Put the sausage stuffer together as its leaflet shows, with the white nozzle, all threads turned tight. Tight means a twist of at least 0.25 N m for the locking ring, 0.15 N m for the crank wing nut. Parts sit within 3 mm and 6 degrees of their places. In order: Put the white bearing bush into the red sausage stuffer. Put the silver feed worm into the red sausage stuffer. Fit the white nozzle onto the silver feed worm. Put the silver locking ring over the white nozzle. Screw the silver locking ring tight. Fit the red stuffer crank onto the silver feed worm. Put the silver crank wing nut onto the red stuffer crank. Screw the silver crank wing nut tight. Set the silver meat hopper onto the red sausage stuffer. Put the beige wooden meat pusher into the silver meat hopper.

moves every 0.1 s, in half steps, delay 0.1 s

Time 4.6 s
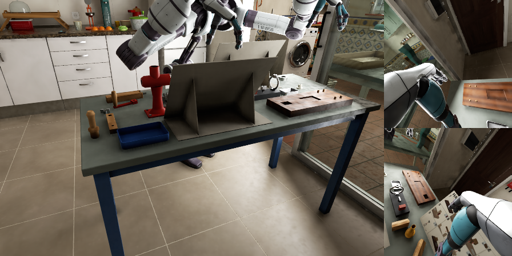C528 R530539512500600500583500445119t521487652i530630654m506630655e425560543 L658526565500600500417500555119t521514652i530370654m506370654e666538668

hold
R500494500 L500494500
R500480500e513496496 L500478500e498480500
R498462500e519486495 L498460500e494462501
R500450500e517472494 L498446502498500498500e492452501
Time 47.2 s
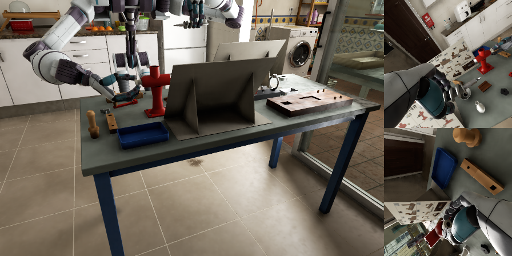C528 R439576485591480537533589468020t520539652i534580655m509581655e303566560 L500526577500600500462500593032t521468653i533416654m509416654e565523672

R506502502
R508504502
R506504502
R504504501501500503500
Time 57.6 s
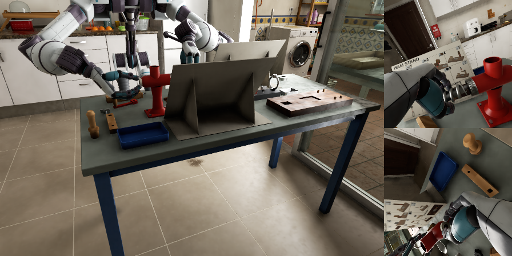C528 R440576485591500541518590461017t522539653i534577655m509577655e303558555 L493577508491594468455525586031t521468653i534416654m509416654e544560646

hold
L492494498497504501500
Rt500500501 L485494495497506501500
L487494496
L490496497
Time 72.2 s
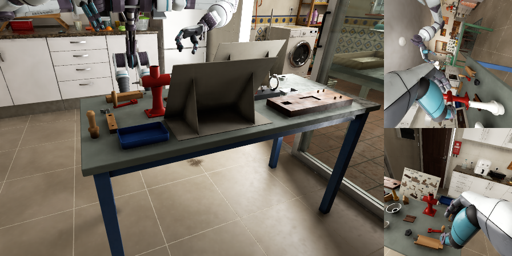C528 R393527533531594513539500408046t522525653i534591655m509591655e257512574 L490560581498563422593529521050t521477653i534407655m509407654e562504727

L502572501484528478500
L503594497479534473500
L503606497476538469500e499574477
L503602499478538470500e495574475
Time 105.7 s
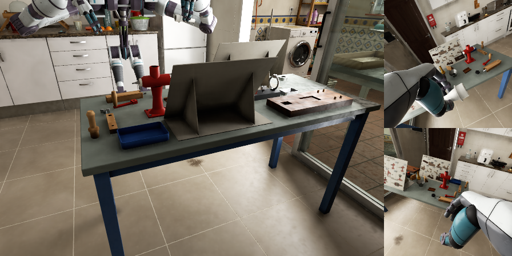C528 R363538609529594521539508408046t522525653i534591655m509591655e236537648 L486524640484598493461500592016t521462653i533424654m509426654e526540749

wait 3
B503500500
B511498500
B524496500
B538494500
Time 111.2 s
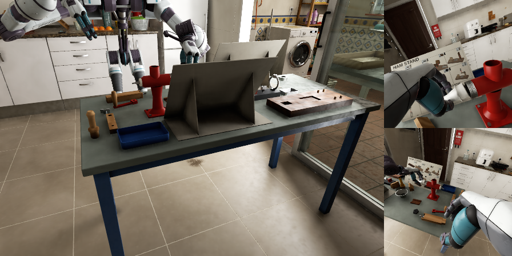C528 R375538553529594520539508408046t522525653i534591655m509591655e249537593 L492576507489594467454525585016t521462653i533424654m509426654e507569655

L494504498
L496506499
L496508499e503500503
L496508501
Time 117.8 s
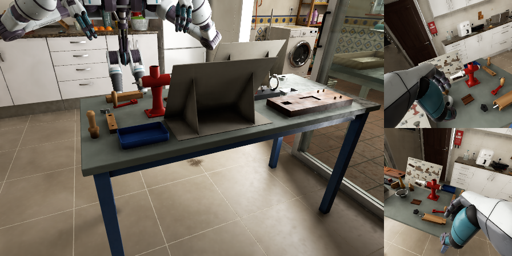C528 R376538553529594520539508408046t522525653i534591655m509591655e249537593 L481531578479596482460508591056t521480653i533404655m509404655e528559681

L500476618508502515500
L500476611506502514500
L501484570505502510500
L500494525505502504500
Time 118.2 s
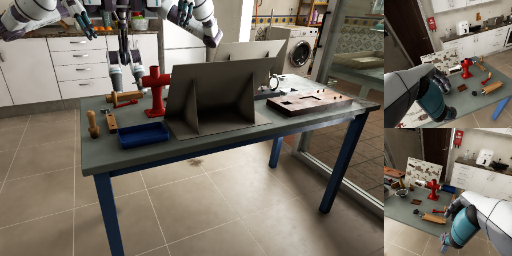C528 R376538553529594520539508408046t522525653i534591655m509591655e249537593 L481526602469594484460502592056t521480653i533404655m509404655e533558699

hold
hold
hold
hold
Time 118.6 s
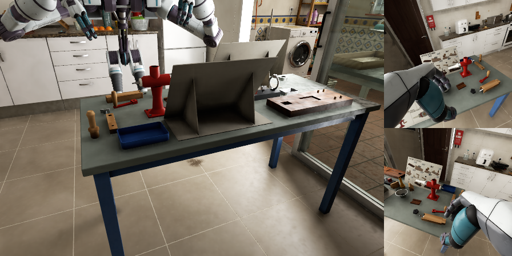C528 R376538553529594521539508408046t522525653i534591655m509591655e249537593 L481526602468594487461500592056t521480653i533404655m509404655e533558701

hold
hold
L500500500
hold
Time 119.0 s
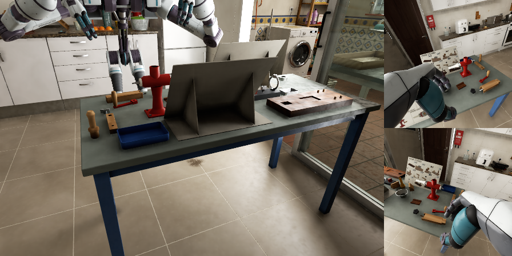C528 R376538553529594520539508408046t522525653i534591655m509591655e249537593 L481526603468594487461500592056t521480653i533404655m509404655e533557701

hold
Li500499500
Lt500504501i499495501m500505498
Lt500514502i496484502m498525485
Lt500523501i493478501m498535466
Lt501524499i492477498m500534449
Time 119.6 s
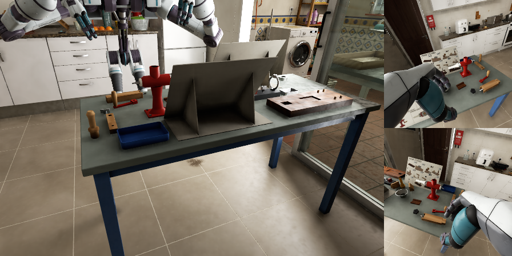C528 R376538553529594520539508408046t522525653i534591655m509591655e249537593 L481526603468594487461500592060t521485654i532398656m508412651e533557701

Lt500520497i492482496m501517456
Li495489497m501506478
Li497495498m501502492
Lm500501496
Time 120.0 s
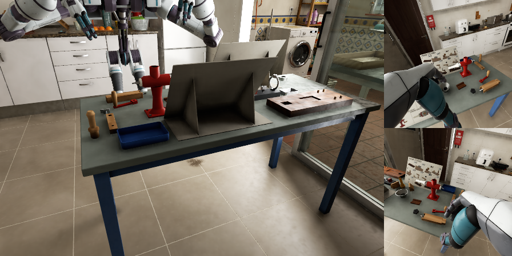C528 R376538553529594520539508408046t522525653i534591655m509591655e249537593 L481526603468594487461500592083t521512653i523371653m508445597e533557701

hold
B500503503
B501509508
B502516515
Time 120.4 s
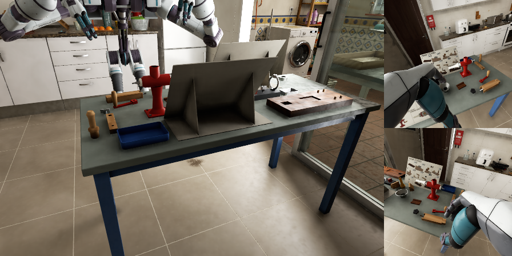C528 R376538553529594521539508408046t522525653i534591655m509591655e250537592 L481526603468594487461500592083t521513652i522374654m508446594e534557702

B503521520
B503526525
B504530528
B504533531
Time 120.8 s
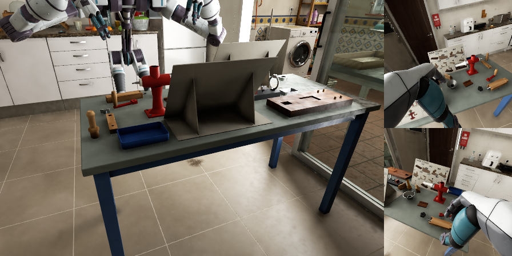C528 R393538556527594522544508411046t522525653i534591655m509591655e265537588 L496526612469594485456500590083t521513652i522374654m508446593e542557713

B504535532
B503535533
B503534532
B504532530
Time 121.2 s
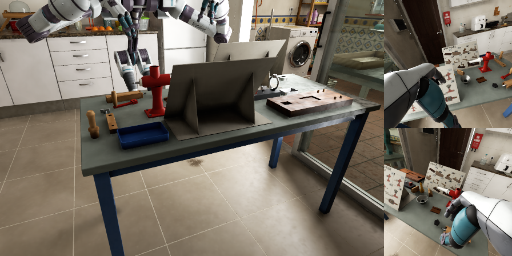C528 R423538564525594525553508415046t522525653i534591655m509591655e292537583 L519526629471594482447500585083t521513652i522374654m508446593e555557734

B504529527
B503525524
B502520519
B502514513
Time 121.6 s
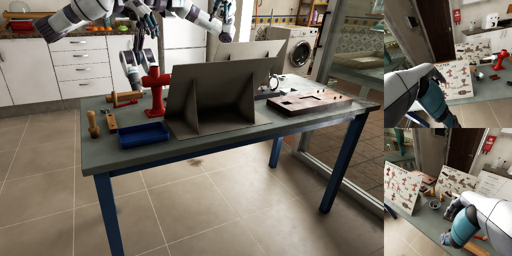C528 R447538572523594527560508420046t522525653i534591655m509591655e315537580 L538526645472594479440500580083t521513652i522374654m508446593e565557753

B501508507
hold
hold
hold
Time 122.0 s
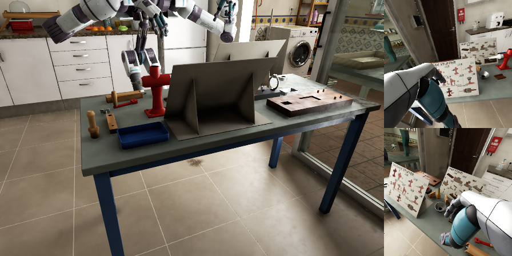C528 R455538576522594527562508422046t522525653i534591655m509591655e322537580 L544526651473594479438500579083t521513652i522374654m508446593e568557759

hold
hold
hold
hold
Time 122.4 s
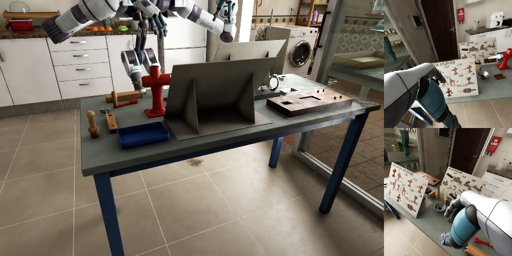C528 R454538575522594527562508422046t522525653i534591655m509591655e322537580 L543526651473594479438500579083t521513652i522374654m508446593e568557759

hold
hold
hold
hold
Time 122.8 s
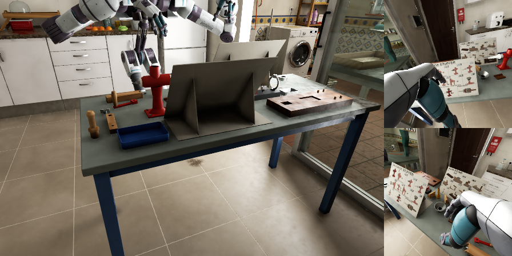C528 R454538575522594527562508422046t522525653i534591655m509591655e322537580 L543526651473594479438500579083t521513652i522374654m508446593e568557759

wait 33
L538524508498516482500t500494502i500502501
L576550516496530466500t500490502i500506501
L588560522496536459500t500488501i500509500
L585560519494536458500t500489500i500510500
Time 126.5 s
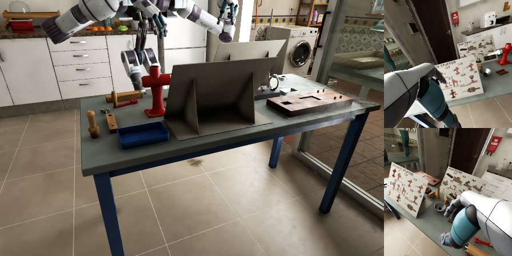C528 R454538575522594527562508422046t522525653i534591655m509591655e322537580 L551531652482596480448508585077t521509653i522377655m508446593e566559768

L586560515494536458500t500491499i500510499e459524578
L584560514494536458500t500492500i500505500e458524568
L585558517494536458500t500496500i500505500e460520562
L585558519494536458500t500498500i500504500m500500499e461518556
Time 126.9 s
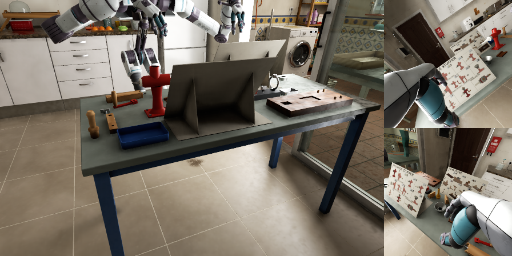C528 R454538575523594527562508422046t522525653i534591655m509591655e322536580 L570544655507597478478523595057t522495653i522389654m508446593e558563785

L585560524494536458500t500494500i500509500m500500497e463518550
L585564524494536458500t500499500i500501500m500499500e465516544
L585564524495536456500m500500501e468514534
L587562523495536456500e474514526
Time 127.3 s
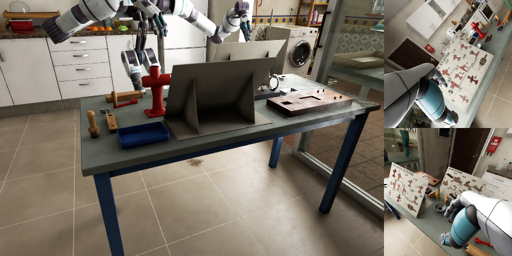C528 R454538575522594527562508422046t522525653i534591655m509591655e322537580 L590557660529590468513529595049t522491653i522396654m508446592e550566796

L590568523496536459500e480516513
L592570519496536459500e484520499
L592570512495536456500e492522483
L592568502497534457500e501526465
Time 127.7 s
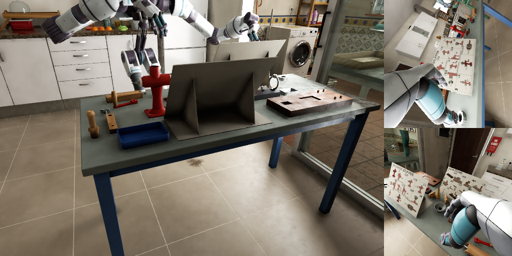C528 R454537575522594527562508422046t522525653i534591655m509591655e322537580 L610570664544577455546524585053t522492653i522393654m508446593e545570799

L586568482496530462500
L575570461497528467500
L560570441499522473500
L545566427500516478500
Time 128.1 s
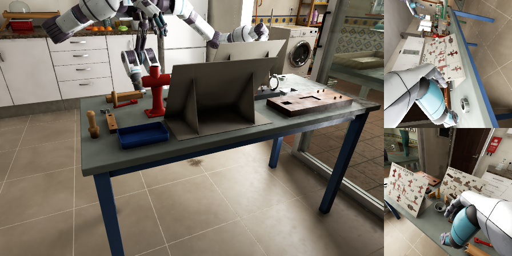C528 R454538575522594527562508422046t522525653i534591655m509591655e322537580 L628585660551562440570510570053t522492653i522393654m508446593e547576787

L534562417499512483500
L529554421500510486500
L518534450501506491500
L506510483500500496500
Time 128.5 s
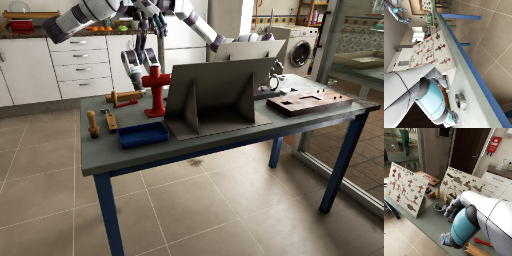C528 R454538575522594527562508422046t522525653i534591655m509591655e322537580 L637598643551554433579502562053t522492653i522393654m508446593e550580767

hold
hold
hold
hold
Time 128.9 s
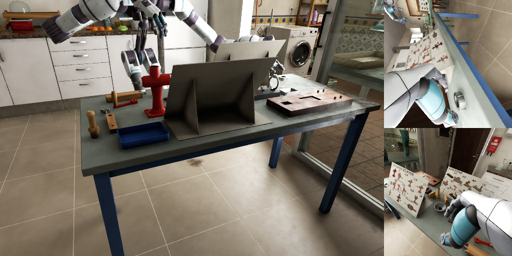C528 R454537575522594527562508422046t522525653i534591655m509591655e322537580 L638599641552553433579500562053t522492653i522393654m508446593e550581765

L501502498
L499502497
hold
hold
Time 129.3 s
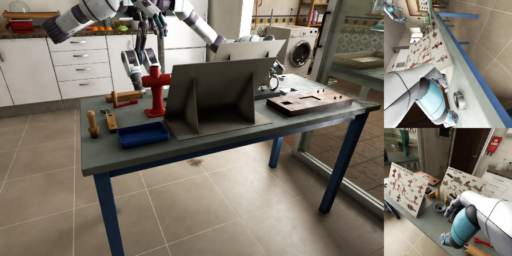C528 R454538575522594527562508422046t522525653i534591655m509591655e322537580 L638600641552553433579500562053t522492653i522393654m508446593e550581765

L511514486
L523530472
L526536467
L524534470503500499500
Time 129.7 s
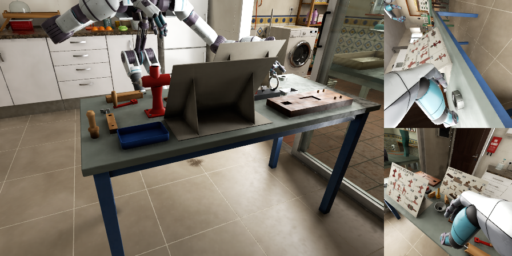C528 R454537575522594527562508422046t522525653i534591655m509591655e322537580 L640603638552553433579500562053t522492653i522393654m508446593e551581760

L519524479
L513514487
L506508494
hold
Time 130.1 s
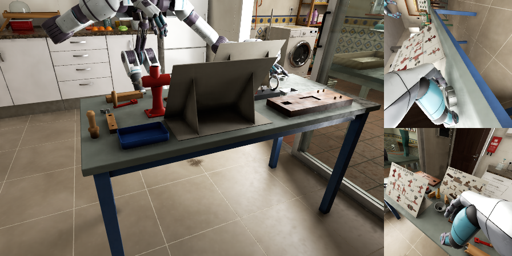C528 R454538575522594527562508422046t522525653i534591655m509591655e322537580 L645608633552554433579500561053t522492653i522393654m508446593e553581753

hold
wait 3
L500498500
hold
hold
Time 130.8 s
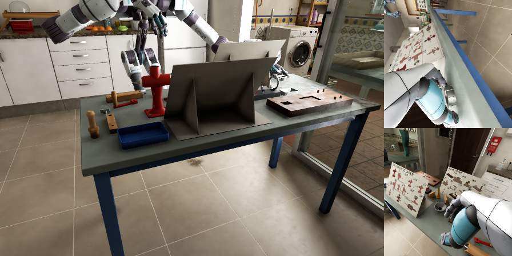C528 R454538575522594527562508422046t522525653i534591655m509591655e322537580 L645608633552554434579499562053t522492653i522393654m508446593e553581752

hold
L498500499
L498502496
hold
hold
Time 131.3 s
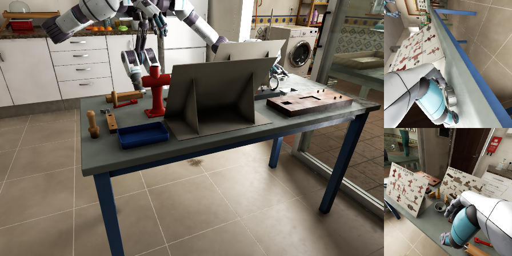C528 R454538575522594527562508422046t522525653i534591655m509591655e322537580 L644609632552554434579499562053t522492653i522393654m508446593e553581752

hold
Lt500499500i500502500
Lt500496500i500506500
hold
Lt500496500i500506500
Lt500496500i500505500
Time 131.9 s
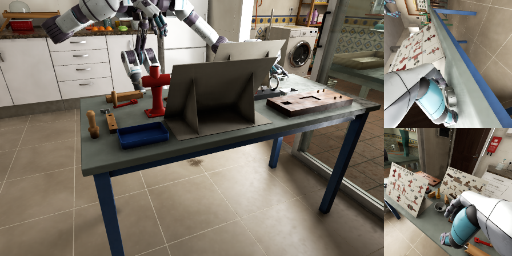C528 R454538575522594527562508422046t522525653i534591655m509591655e322537580 L644609632552554434579499562047t522489653i522398654m508446593e553581752

Lt500496500i500505500
Lt500496500i500505500
Lt500496500i500505500
Lt500496500i500505500
